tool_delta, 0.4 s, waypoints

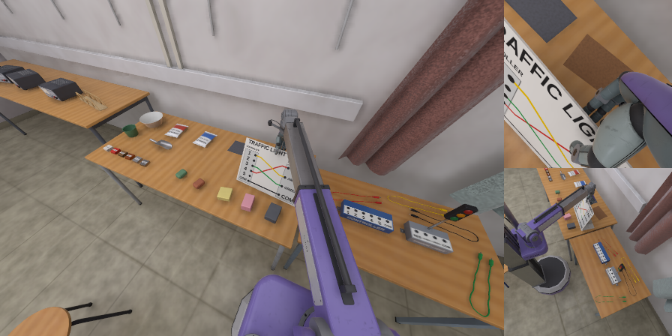R 145 678 724, -23 83 -51, 20 56 81, 35, tips 15 23 122, 21 72 123, 4 73 123, -12 73 119, -27 74 108. Base. Head 23 49. Camera 926, 0 75 66, 100 0 0

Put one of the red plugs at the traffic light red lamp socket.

R502497453500500500499t500500500i500500500m500500500r500499500l500500500 B500500500 E500500
